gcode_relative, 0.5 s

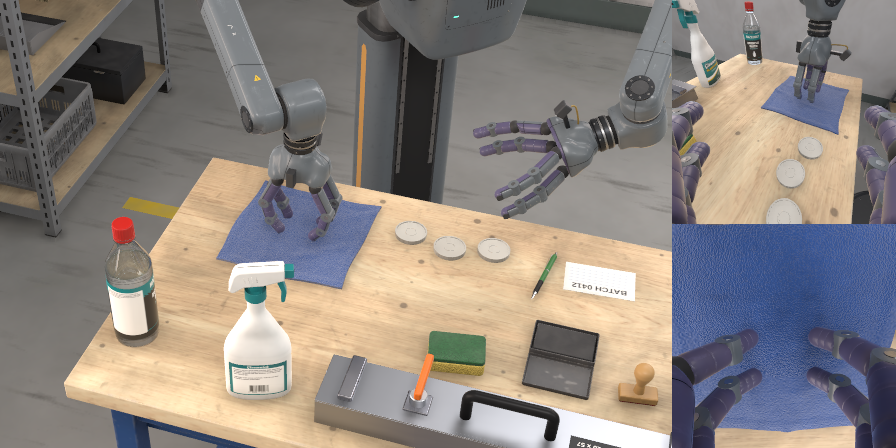R 316 -499 931, 0 0 -100, 72 69 0, 47, tips 22 -33 176, 22 33 176, -22 33 176, -22 -33 176. L 521 -219 1098, -35 -87 -36, -93 37 0, 151, tips 22 88 176, 22 -88 176, -22 -88 176, -22 88 176. Camera 1713 -1195 2252, -67 37 -65, 47 88 2

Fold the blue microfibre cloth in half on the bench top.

T1 G91 G1 X-0.6 Y-0.6 Z-12.7
T2 G91 G1 X0.0 Y0.1 Z0.0
